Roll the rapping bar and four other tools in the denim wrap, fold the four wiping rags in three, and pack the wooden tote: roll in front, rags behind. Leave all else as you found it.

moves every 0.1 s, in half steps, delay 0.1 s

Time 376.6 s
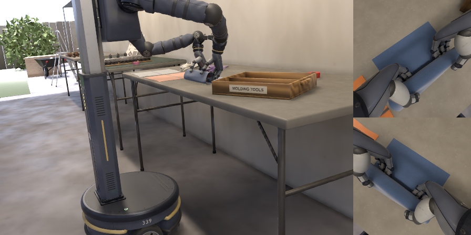C515 R532565707426567491558570543035t515522625i521573626m504571625r488569622l472571610e536491626 L520566736442567453429430488035t515479624i521427626m504429626r488432622l473417610e452529770

R515498507t500497499i500502499m500503500 L514498505t500503500i500498500m500497500r500493500l499503499
R514498505502500498500t500498500 L515498507500500498500e511488507
R514498505i500501500 L515498507e511484513
R515498507 L515498507502500498500e509484513
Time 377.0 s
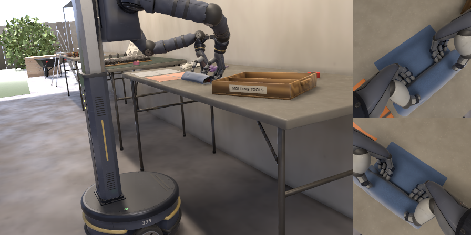C515 R535565709427567491558569543042t515518624i521575625m504575625r488575622l472577610e536491627 L523566737443567453429431489042t515482624i521425626m504425625r488425622l472422609e454527770

R515500507500500498500 L514498505502500496500e507488510
R514500505502500494500 L514500505502500494500e505492508
R512500505503498492500t500502500 L514500505503500492500t500499500i500501500r500501500l500501500
R514500505503500492500t500501500i500499500 L513500507503500492500
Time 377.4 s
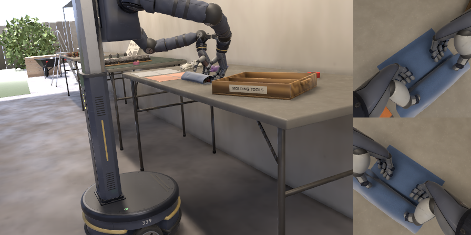C515 R538565710429570492560567544042t515518625i521575625m504575625r488575622l472577610e536491629 L526566739445570454426434488042t515482624i521425626m504425625r488424622l472422609e456524772

R515500507503500492500 L513500507503500492500
R513500507505500490500 L515500507505500490500
R513500507507500487500 L514500505505500488500
R512498505507500483500m500499500 L512500505505500484500
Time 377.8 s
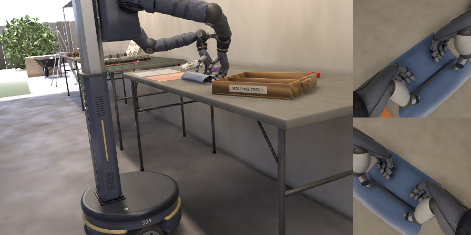C515 R541565711434575494564561546041t515519625i521575625m504575625r488575622l472577610e536491629 L529566740450575457422439486040t515481624i521426626m504425625r488425622l472423609e456524773

R512498505507500481500 L510500505507500483500
R512498505507500483500 L510500505509500483500
R512498503507500485500e503488492 L512498503507500483500
R508498501505500488500 L508498501505500488500
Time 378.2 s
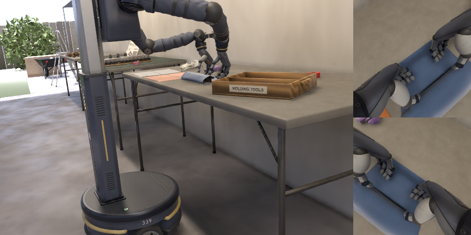C515 R545565713443582498571550549040t515519625i521575625m504574625r488575622l472577610e536490627 L532566741459583461415450483040t515481624i521426626m504425625r488425622l472423609e454525774

R504498502503500492500 L504498502503500492500
R502500502
hold
hold
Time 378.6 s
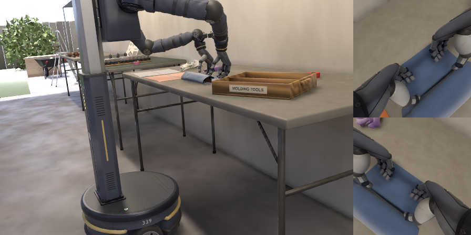C515 R546565713448585500574546550040t515519625i521575625m504574625r488575622l472577610e536488625 L533566742464585463413455482040t515481624i521426626m504425625r488425622l472423609e452526775

hold
R500502498500502498500t500501500i500499500r500499500l501499500 L498502502502498498500m500501500r500501500l500501500
R498502496502504494500t500502500i500498500m500498500r500497500l501497500 L496502502504496496500t500498500i500502500m500503500r500502500l500502500
R497504492501508488500t500507499 L494504504507492491500t500494499i500504499m500502499
R497504490501512484500t500503500i500498500m500497500r500496500 L494504504509488487500t500497500i500504500m500503500r500503500l500504500
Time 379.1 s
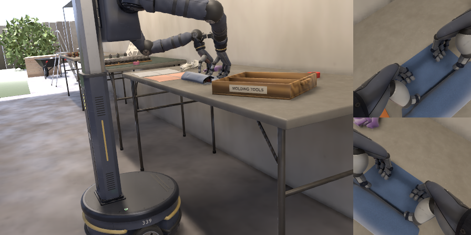C515 R546566713450587501576543549038t515520625i521573625m504573625r488574622l473575610e536488625 L533566742466587463412457479038t515480624i521427626m504427625r488426622l472424609e451526775

R497506490503514482500t500505499i500498500m500499500l500498500 L492504505511486485500t500496500i500503500
R497506488503514480500t501512497i500493499m500497499r500497500l500497500 L490506505511486485500t501488498i500507499m500504500r500504500l500504500
R497508490503512480500t500501500i500501500m501500500 L488508505511488485500t500499500i500502500m500501500
R497508490503510482500t500507499i500497500m500497500r500498500l500497500 L490508505511490485500t500492498i500506499m500503499r500503500
